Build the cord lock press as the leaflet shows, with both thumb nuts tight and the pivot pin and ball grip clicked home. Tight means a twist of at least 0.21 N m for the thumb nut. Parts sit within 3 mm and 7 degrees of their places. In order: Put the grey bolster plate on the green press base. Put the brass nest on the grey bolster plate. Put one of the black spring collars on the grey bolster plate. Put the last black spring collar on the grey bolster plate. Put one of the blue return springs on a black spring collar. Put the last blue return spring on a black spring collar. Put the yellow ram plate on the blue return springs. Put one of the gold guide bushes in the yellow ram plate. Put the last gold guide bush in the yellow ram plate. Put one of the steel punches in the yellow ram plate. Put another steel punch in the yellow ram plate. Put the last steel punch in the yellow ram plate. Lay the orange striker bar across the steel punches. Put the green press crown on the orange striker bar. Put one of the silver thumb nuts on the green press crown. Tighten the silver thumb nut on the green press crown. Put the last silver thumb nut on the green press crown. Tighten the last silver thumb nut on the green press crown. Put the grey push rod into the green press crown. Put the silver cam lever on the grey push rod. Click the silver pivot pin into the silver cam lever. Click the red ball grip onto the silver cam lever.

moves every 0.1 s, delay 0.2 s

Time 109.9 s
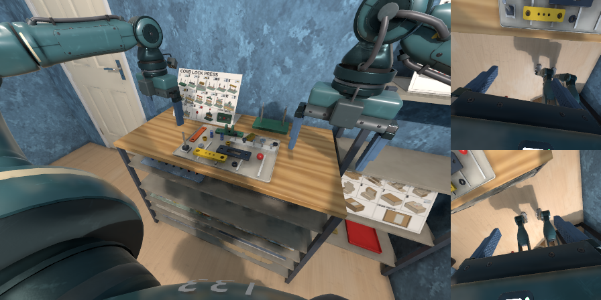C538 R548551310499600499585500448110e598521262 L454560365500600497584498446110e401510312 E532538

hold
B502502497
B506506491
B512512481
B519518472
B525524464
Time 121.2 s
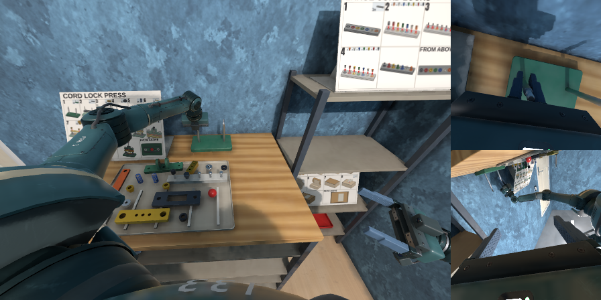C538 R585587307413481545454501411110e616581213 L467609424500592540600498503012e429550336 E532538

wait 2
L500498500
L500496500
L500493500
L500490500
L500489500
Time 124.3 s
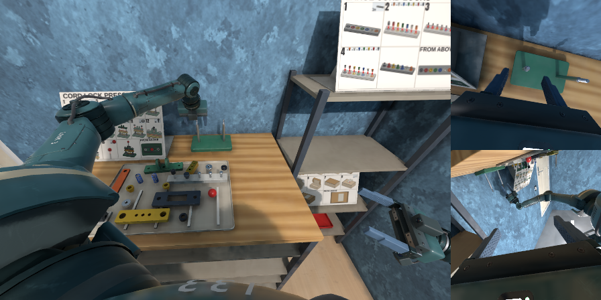C538 R585587307413481545454501411110e616581213 L468588413500592540600499502077e420543333 E532538

L508489455495507501500
L509494452494509501500
L510494452494509501500
L510492451494509501500
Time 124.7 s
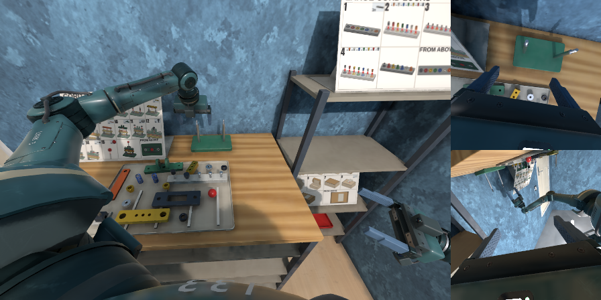C538 R585587307413481545454502411110e616581213 L471582396503594535600500493109e412540328 E532538

L509492451494508501500
L508492450494508501500
L509494450494509501500
L510495450494509500500
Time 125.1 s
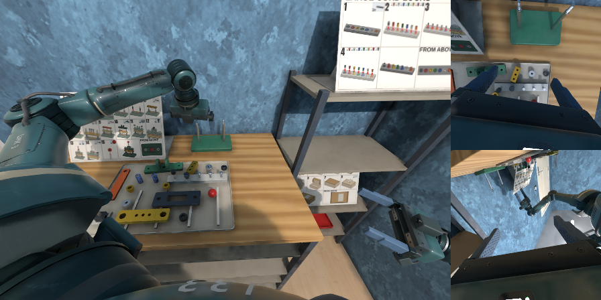C538 R585587307413481545454501411110e616581213 L474579378505596528598500482109e408540326 E532538

L510495450493509500500
L509495453494508501500
L509494456495508501500
L508495463495506501500
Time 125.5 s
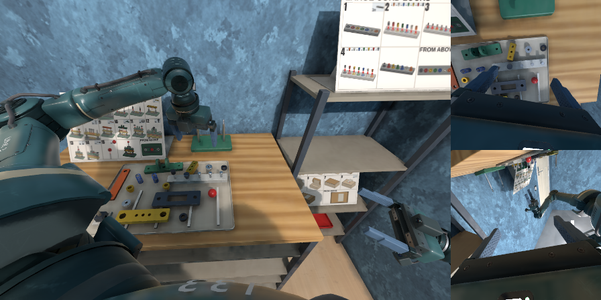C538 R585587307413481545454501411110e616581213 L478576357507598520595499470109e404539323 E532538

L506495470495505501500
L504497480497504500500
L502499487498503500500
L501500494
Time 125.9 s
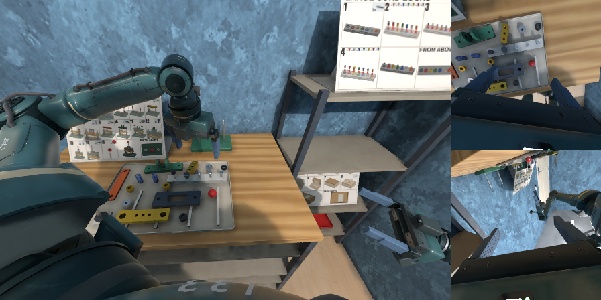C538 R585587307413481545454501411110e616581213 L481574342507599514593499462109e405538323 E532538

L501500498
hold
hold
hold
R501498501499500501500
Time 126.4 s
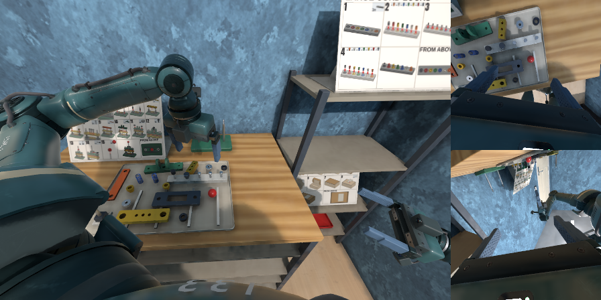C538 R585587307413481545454501411110e616581213 L481574340507599513592498460109e405538323 E532538

R502495503499501502500
R504490507498503503500
R505484510497505505500e505495497
R508478513495507508500 Le499496498
R511473515494508510500
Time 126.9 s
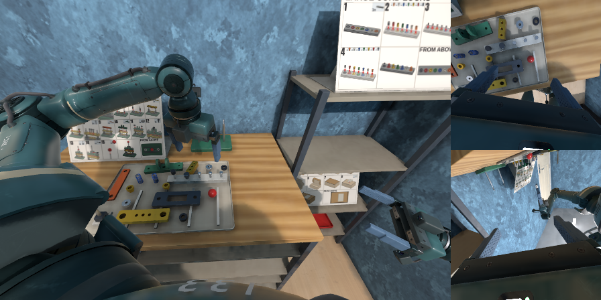C538 R586585308414480547452499412110e616581213 L481574340507599513592498460109e405538323 E532538

R514469517492509512500e506490495
R517466518491510515500e507487494
R520464518489511518500
R523464518487512520500e507486491
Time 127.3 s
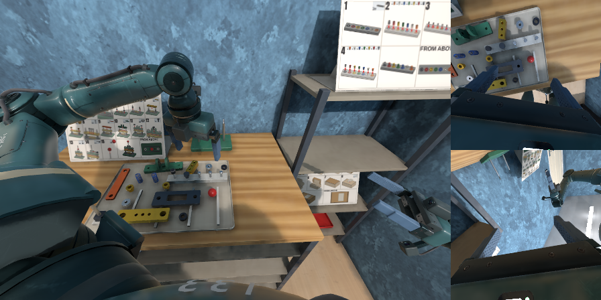C538 R591574314423473558444484419110e619577211 L481573340507599513592498460109e405536323 E532538

R526466517485512523500
R528469516483512525500e509483489
R530475513481512527500
R533480510479512529500e508480486
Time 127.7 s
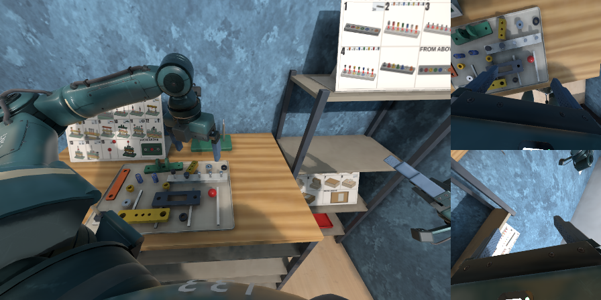C538 R601559322443467575441453435110e622572208 L481574340507599513592498460109e405537323 E532538

R534487506478512531500
R534496502476513532500
R533504497475514533500
R531511491475515533500
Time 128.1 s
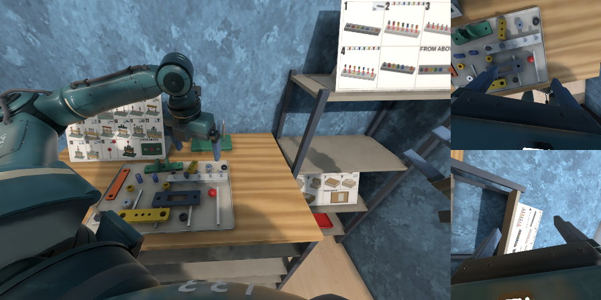C538 R615551327471474592460416463110e625564203 L481574340507599513592498460109e405537323 E532538

R529518484474516534500
R525523477474517534500
R521527469474518533500
R515530462474519531500
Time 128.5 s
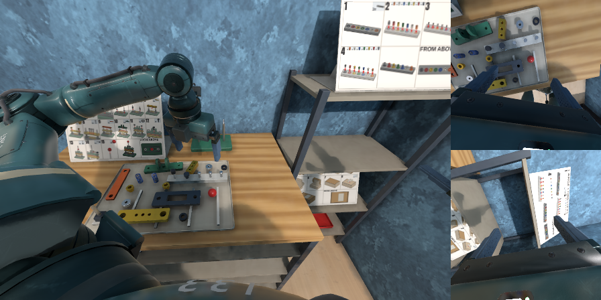C538 R629556324498502600504400503110e627555194 L481574340507599513592498460109e405537323 E532538

R510530456474520530500
R505530451475521528500
R501529446475521526500
R496527443475521524500
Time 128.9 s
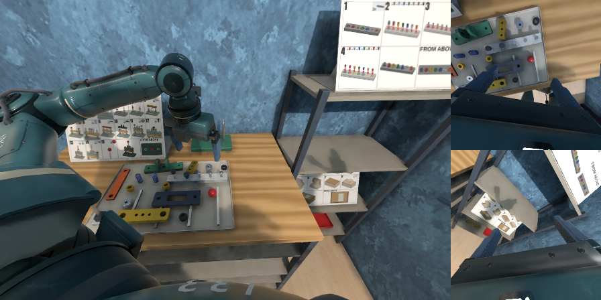C538 R636570305515547587558425531110e626546182 L481574340507599513592498460109e405537323 E532538

R492523440476521522500
R489520439477521519500
R487516440477520517500
R485513443478518515500
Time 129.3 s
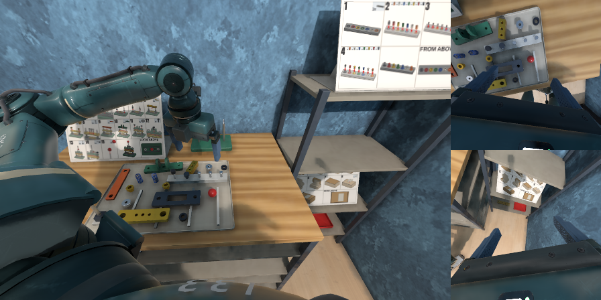C538 R634580283517576563585457529110e624543175 L481574340507599513592498460109e405537323 E532538

R484509445480516513500
R483506448481515511500
R484504454483513509500
R485502460485511507500
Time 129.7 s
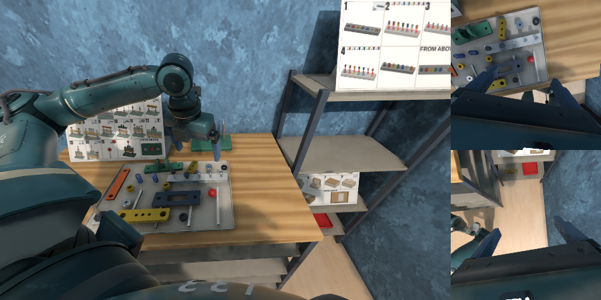C538 R626586258511594533598485513110e620540167 L481574340507599513592498460109e405537323 E532538

R487501465486510506500e495501492 Le500500501
R489499470488508505500
R491499477491506503500
R494499484494504502500
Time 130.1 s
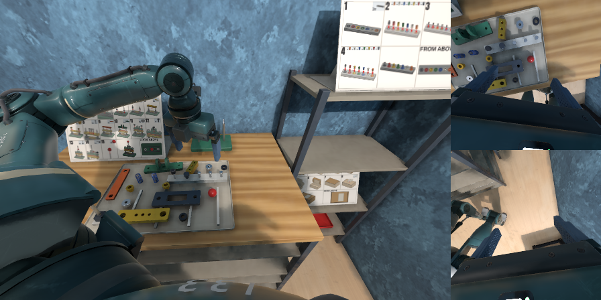C538 R619585238502600507600498496110e617537161 L481573340507599513592498460109e405536323 E532538

R496500491496502502500
R498500496
hold
hold
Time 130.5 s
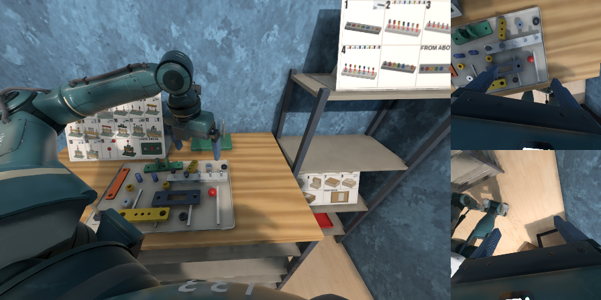C538 R616585232499600499600501491110e616537160 L481573340507599513592498460109e405536323 E532538

hold
B500500502
B500500507
B500500513
B500501520
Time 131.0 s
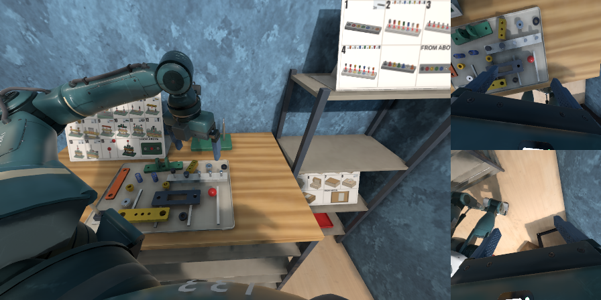C538 R616585232499600499600501491110e616537160 L481573340507599513592498460109e405536323 E532538

B500501527
B501501533
B501501539
B501502544
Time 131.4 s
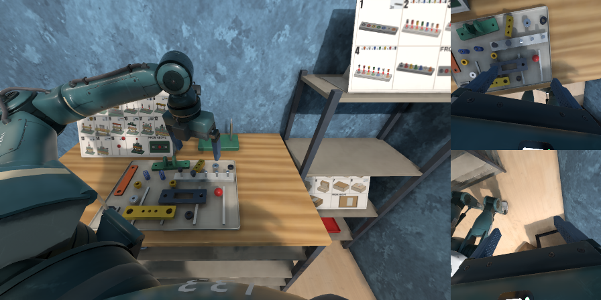C538 R616585232499600499600501491110e617537161 L481573340507599513592498460109e403536322 E532538

B501502549
B501502555
B501502560
B501502565
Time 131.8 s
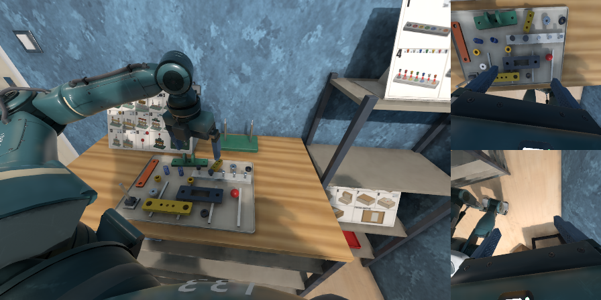C538 R616585232499600499600501491110e616537160 L481573340507599513592498460109e405536323 E532538

B501502570
B501502573
B501503576
B501503579
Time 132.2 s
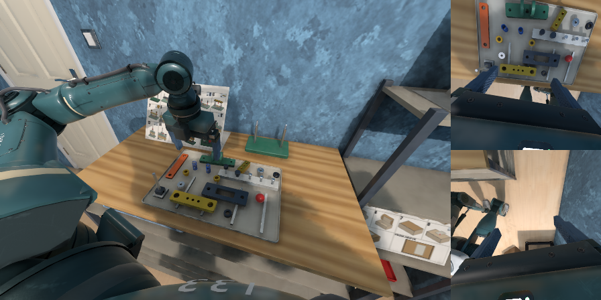C538 R616585232499600499600501491110e617537163 L481573340508599513592498460109e402536321 E532538

B501503581
B501503584
B502503586
B502503588
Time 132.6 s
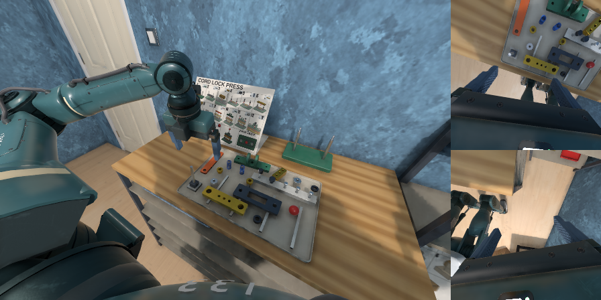C538 R616585232499600499600501491110e616537160 L481573340508599513592498460109e405536323 E532538

B501503587
B501503589
B501503588
B502503586
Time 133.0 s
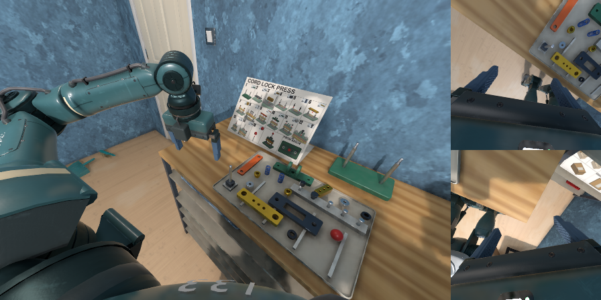C538 R616585232499600499600501491110e618537164 L481573340508599513592498460109e401536320 E532538

B502503585
B501503584
B501503582
B501503579
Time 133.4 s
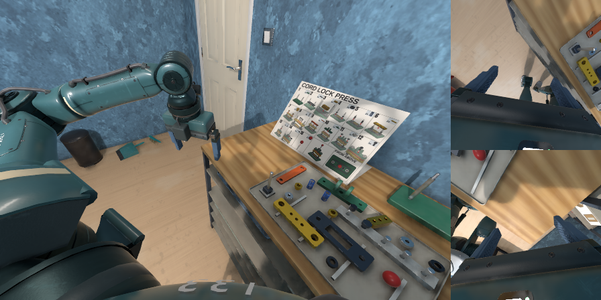C538 R616585232499600499600501491110e617537163 L481573340508599513592498460109e401536320 E532538

B501503575
B501503572
B501502568
B501502564
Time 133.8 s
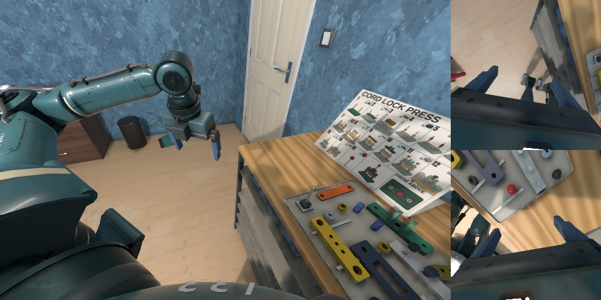C538 R616585232499600499600501491110e616537160 L481573340508599513592498460109e405536323 E532538

B501502559
B501502554
B501502549
B501501543
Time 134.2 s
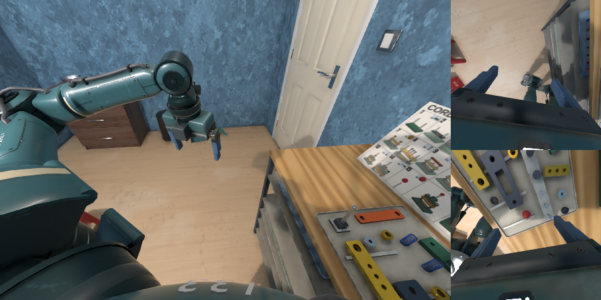C538 R616585232499600499600501491110e616537160 L481573340508599513592498460109e405536323 E532538

B501501537
B501501531
B500501524
B500501518
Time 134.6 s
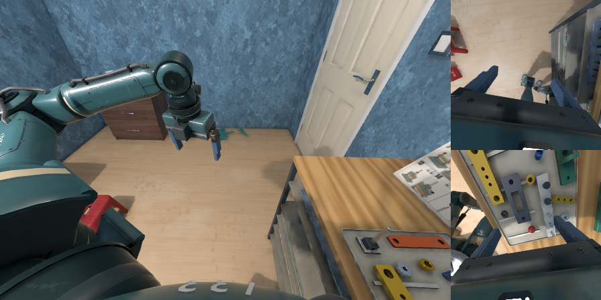C538 R616585232499600499600501491110e616537161 L481573340508599513592498460109e404536322 E532538

B500500512
B500500506
hold
hold
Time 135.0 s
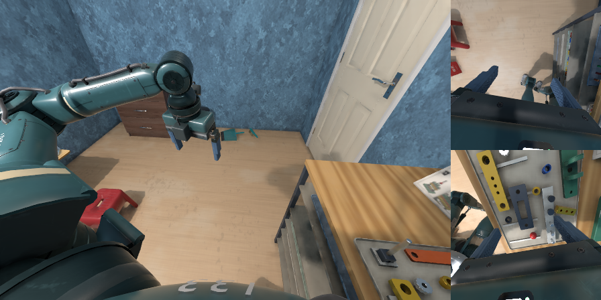C538 R616585232499600499600501491110e616537160 L481573340508599513592498460109e405536323 E532538

hold
hold
E496500
E478500
E450500
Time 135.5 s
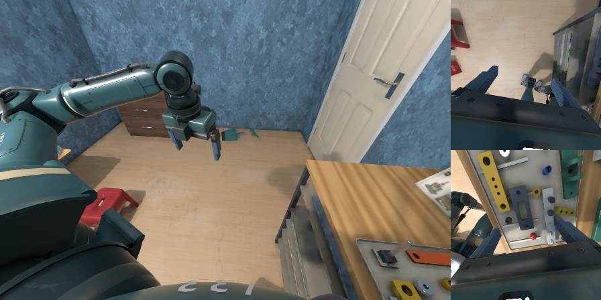C538 R616585232499600499600501491110e616537160 L481573340507599513592498461109e405536323 E532538

E417500
E386500
E362500
E348500
